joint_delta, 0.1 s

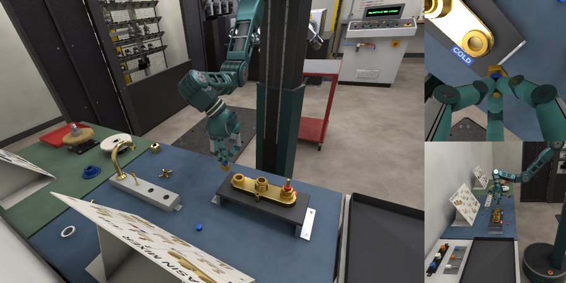R joints -22 34 73 42 -112 90, 487 234 168, 0 0 -100, 59 -81 0, 3, tips 0 -8 153, 9 5 153, -9 5 153. Torso joints 845. Base. Camera 820 645 568, -49 -69 -54, -77 63 -10

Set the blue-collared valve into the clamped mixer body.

R464520490503499515497t500509495i488493493m512493493 B500500500
